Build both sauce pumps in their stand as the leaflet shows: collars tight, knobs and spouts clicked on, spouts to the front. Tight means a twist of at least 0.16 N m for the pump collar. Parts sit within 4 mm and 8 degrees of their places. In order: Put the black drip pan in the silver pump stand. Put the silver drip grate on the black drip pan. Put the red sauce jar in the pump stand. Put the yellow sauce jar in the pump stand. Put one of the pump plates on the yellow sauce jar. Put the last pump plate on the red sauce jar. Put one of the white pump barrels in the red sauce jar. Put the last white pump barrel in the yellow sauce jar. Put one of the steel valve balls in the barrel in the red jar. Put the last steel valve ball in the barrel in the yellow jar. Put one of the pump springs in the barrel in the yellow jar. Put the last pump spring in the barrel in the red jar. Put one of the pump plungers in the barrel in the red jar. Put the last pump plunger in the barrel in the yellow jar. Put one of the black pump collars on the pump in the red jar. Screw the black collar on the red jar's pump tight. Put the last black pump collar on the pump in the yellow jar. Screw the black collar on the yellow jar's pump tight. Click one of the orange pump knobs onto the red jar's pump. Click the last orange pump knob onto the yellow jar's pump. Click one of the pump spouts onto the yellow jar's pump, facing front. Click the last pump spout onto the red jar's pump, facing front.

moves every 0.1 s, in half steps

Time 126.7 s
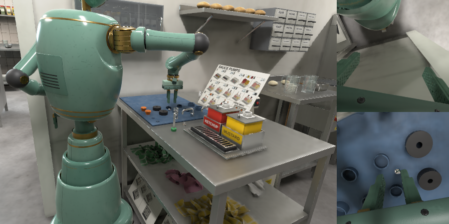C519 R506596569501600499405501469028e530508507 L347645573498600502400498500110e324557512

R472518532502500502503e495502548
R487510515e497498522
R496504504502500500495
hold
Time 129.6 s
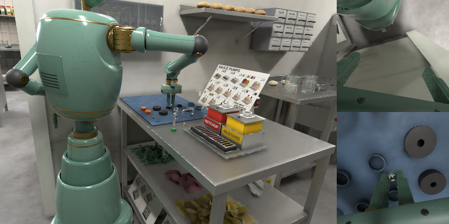C519 R506600568501600500404501471014e530510509 L347645573499600502400499500110e324557512

R552458446500528500500
R562464434500532500500
R565464425498534500500
R567464425498532500500
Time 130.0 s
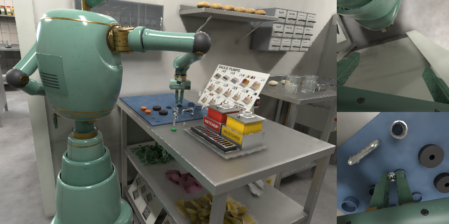C519 R518591555500600500400500492014e529507489 L347645573499600502400499500110e324557512

R569464429498532500500
R571462429498532500500
R573460429498534500500
R573460427498534498500
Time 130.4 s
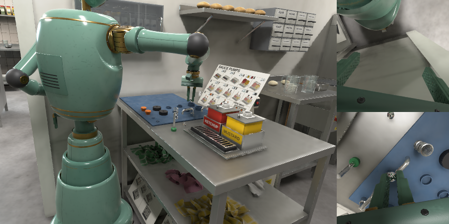C519 R533583540500600500401500515014e523509471 L347645573499600502400499500110e324557512

R573460429500532498500
R571462429500532500500
R571464429498532500500e473516464
R569462427498534500500
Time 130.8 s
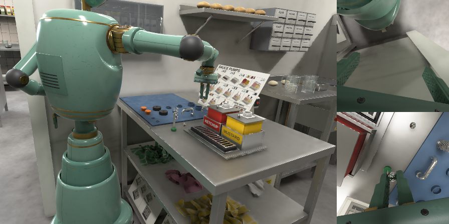C519 R548575525500600500407500538014e517512460 L347645573499600502400499500110e324557512

R569458425498534498500
R567458423498532498500
R565462427498532500500
R556478438498528500500
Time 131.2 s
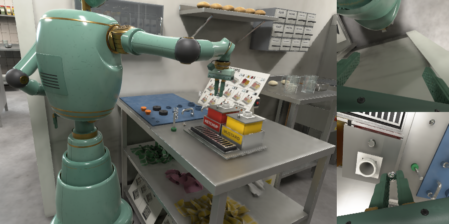C519 R560568512500600500417500556014e514513456 L347645573499600502400499500110e324557512

R545496455498522498500
R528512474498512498500e498510502
R513520489e500510502
R506516498e500502500
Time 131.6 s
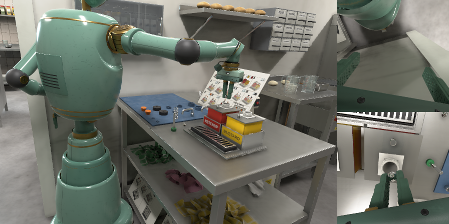C519 R568568503500600499425500567014e514514456 L347645573499600502400499500110e324557512

hold
R500500500
hold
hold
R500504498
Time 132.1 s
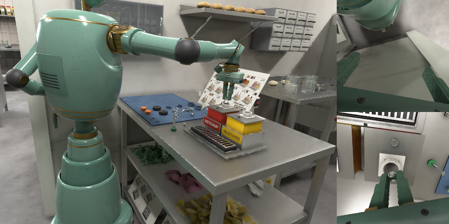C519 R569569503500600499425501566014e514514456 L347645573499600502400499500110e324557512

R500508498
R498512496
R498516496502502500500
R498514496
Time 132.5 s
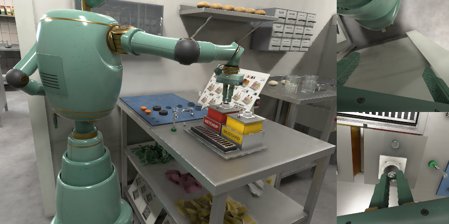C519 R568571503500600499425501567014e514514456 L347645573499600502400499500110e324557512

R500510498
hold
hold
hold
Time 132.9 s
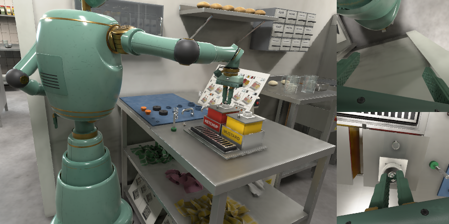C519 R568573502500600500426500567014e513514455 L347645573499600502400499500110e324557512

R498498500500500500515
R500500500500500500513
R500500500
hold
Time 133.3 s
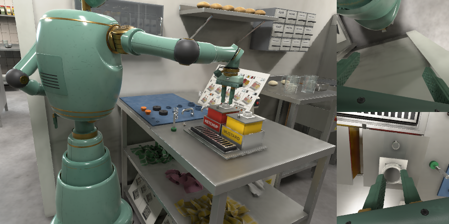C519 R568573502500600500426500567027e513514455 L347645573499600502400499500110e324557512

hold
hold
hold
R500484498
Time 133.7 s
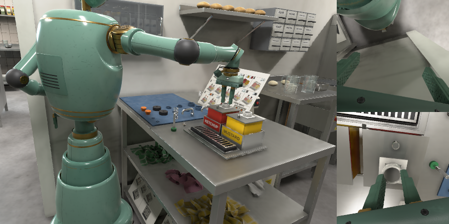C519 R568573502500600500426500567027e513514455 L347645573499600502400499500110e324557512

R496468498
R478454505500504500500
R457454513500508500505
R432482525498514500500e481508479
